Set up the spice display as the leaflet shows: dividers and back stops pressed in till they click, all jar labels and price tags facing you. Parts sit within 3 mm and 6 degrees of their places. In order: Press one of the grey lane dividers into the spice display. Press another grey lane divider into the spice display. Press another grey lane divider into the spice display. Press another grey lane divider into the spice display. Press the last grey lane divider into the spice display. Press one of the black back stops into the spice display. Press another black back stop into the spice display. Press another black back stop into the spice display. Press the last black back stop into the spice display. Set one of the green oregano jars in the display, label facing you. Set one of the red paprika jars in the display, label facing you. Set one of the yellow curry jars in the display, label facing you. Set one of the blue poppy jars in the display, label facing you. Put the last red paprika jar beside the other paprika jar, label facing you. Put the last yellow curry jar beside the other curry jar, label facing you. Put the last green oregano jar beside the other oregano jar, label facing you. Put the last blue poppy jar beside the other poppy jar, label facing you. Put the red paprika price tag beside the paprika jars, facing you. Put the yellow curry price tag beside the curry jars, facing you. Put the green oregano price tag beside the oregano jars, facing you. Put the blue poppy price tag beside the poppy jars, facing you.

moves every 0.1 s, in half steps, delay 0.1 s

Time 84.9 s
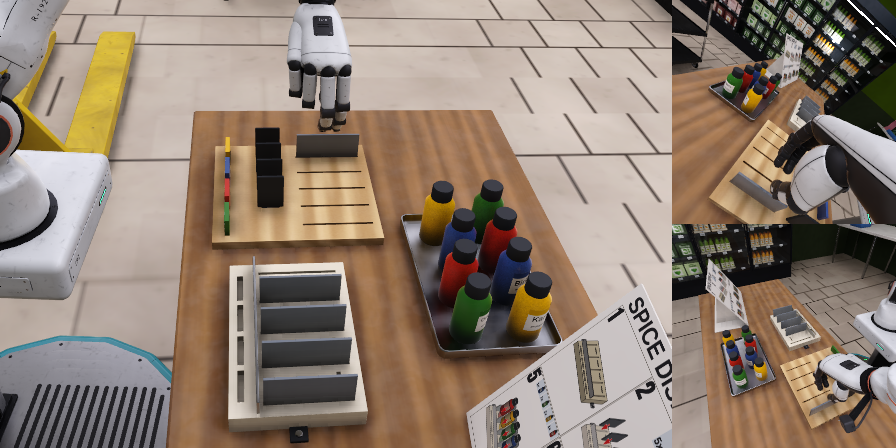C541 R509675526500600494514494401020t521546676i533587678m509587678r486557594l470555585e427576498

R501540512
R500538503
R499534498
R499528498
R499522498
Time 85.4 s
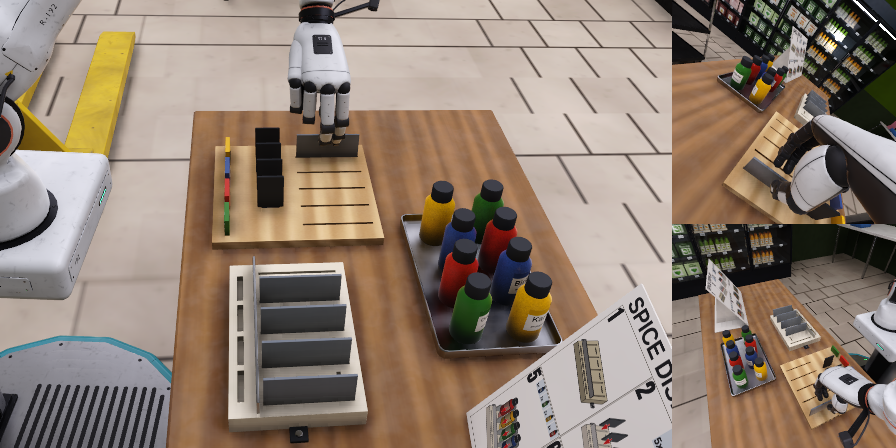C541 R509685528500600494514495401020t521546676i533587678m509587678r486557594l470555585e429580501

R498516497
R498508497
R499500498
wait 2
Rt500501501i500498500m500497500
Rt500503501i500495500m500495500
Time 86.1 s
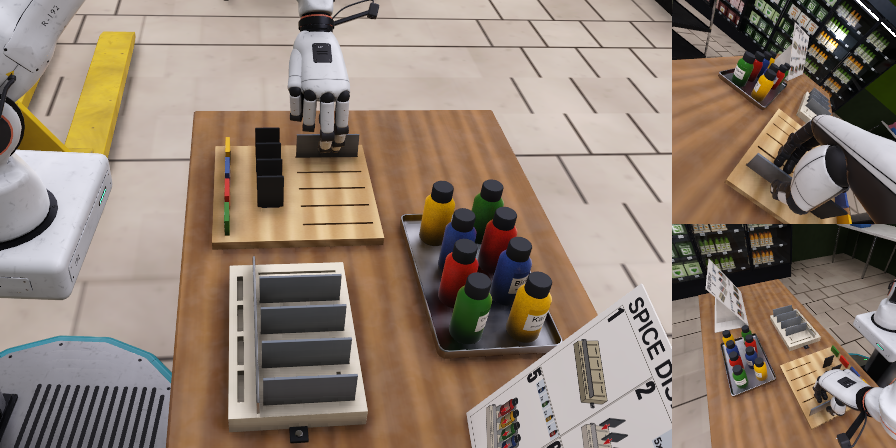C541 R509688528500600495514495401020t521546676i533587678m509587678r486557594l470555585e430580502

Rt500504500m500495500
Rt500506500i500495500m500495500
Rt500506500i500495500m500495500
Ri500495500m500494500
Rt500505500i500495500m500494500
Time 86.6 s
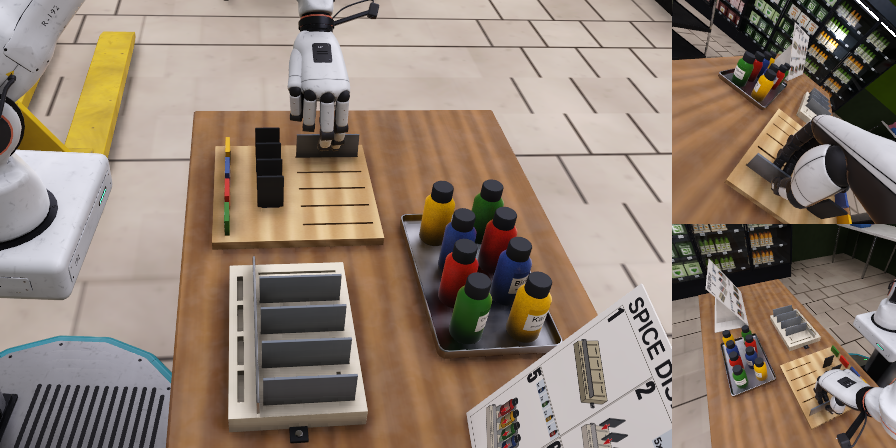C541 R509688528500600495514495401005t521553677i533579678m509579678r486557594l470555585e430580502

Rt500506500i500495500m500495500
Rt500506498i500498499m500498498r500500499
Rt501516494i498494497m499494496r500500496l501501497
Rt503526489i497489495m499489493l501501496
Rt503527489i497487495m499488494r500500496
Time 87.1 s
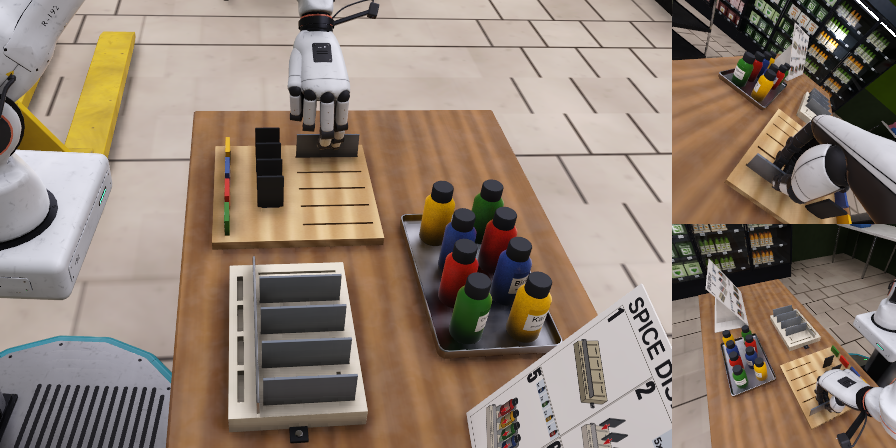C541 R509688528500600495514495401000t521556676i533577678m508576678r486557591l470556582e430580502

Ri497486495m499487494r500500496l501501496
Rr500500496
Rr500501496l501501497
Rr500501496l500501497
hold
